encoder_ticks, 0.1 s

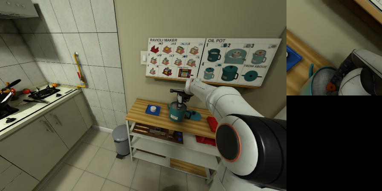R joints 2 9 98 -10 40 -11, 702 1 927, 3 0 -100, 100 -3 3, 9, tips 21 44 177, 23 86 178, 9 62 100, -14 57 89, -30 57 80. Torso joints 330. Camera 29 173 1419, 83 16 -53, 19 -98 0
2070,2151,3158,1935,2504,1922,9,21,44,177,23,86,178,9,62,100,-14,57,89,-30,57,80,330

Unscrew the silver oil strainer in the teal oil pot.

2050,2149,3162,1837,2508,2069,0,23,61,172,25,70,173,9,62,96,-14,58,85,-30,58,77,330
